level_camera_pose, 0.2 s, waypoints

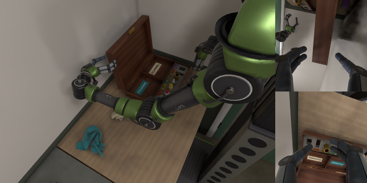R 323 826 835, -15 98 9, -17 6 -98, 45, tips 0 -31 145, 12 30 147, -12 31 147. L -180 691 745, 68 8 73, -73 16 66, 76, tips 0 47 146, 12 -46 147, -12 -46 147. Base. Camera 983, -3 79 61, 100 3 0
R581706459485598509483506402045t500500500i500500500m500500500 L455673436568508573427516566076t500500500i500500500m500500500 B500500500

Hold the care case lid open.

L456673438568507573427516566076
